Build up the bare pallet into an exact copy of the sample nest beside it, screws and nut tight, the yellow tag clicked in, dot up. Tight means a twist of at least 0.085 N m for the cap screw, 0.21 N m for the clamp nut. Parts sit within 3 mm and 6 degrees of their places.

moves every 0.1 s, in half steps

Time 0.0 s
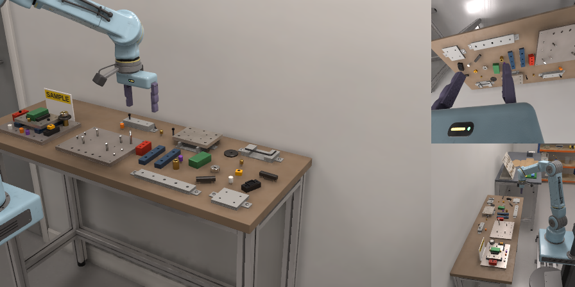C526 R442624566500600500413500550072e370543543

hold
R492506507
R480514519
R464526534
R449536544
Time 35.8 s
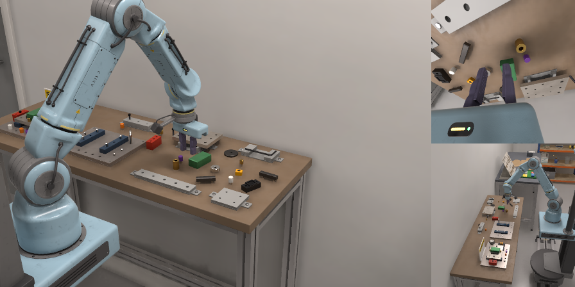C526 R476668585500600500426500567028e444557539

R521508477500532500500
R522508479500534500500
R522508479500532500500
R520508479500532500500
R520508479500532500496
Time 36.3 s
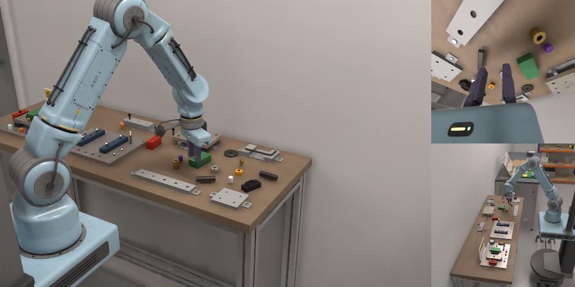C526 R482670579500600500450500586028e446558538

R522508479500534500500
R521506477500532500495
R521506477500532500500
R520508479500534500500
R520510481500534500500
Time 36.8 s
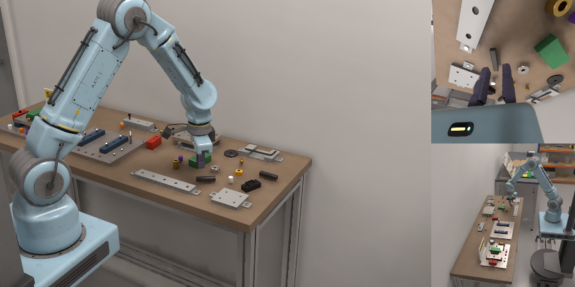C526 R487672573500600500479500598022e447559538

R519510482500530500500
R512518487500518500500
R504524494500506500497
R500522500
R498516501
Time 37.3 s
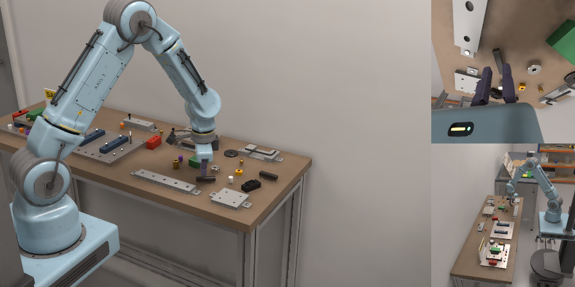C526 R489677571500600500491500600019e450561540

R500510500
hold
R500500500
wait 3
R502500499500502500500
R506502500
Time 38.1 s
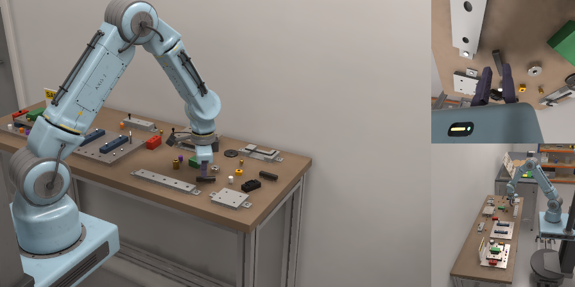C526 R490678571500600500491500600019e451562540

R509506501500504500500
R509510501
R504518500
R503524501
R501522502
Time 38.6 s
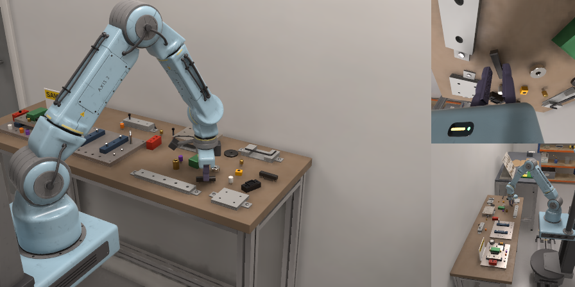C526 R491681571499600500493500600019e454564542

R500514500
R499506498
R501502497
hold
R500500500500500500480
